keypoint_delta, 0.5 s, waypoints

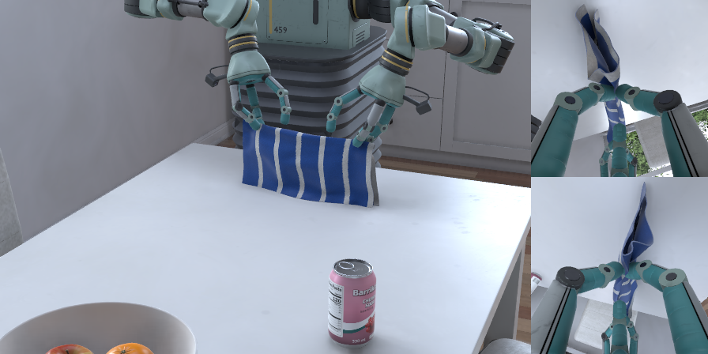R -19 521 1735, 18 90 -39, 84 7 54, 34, tips 0 -4 144, 6 9 145, -52 30 146. L 174 522 1628, -42 91 -6, -1 -7 -100, 34, tips 0 4 144, 6 -9 146, -52 -30 146. Camera 657, 0 34 94, 100 1 0

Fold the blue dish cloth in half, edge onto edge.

R542577577497481477471490459t500503498i492491494m500500500 L543576577481482484480491452t500496498i494510494m500500500
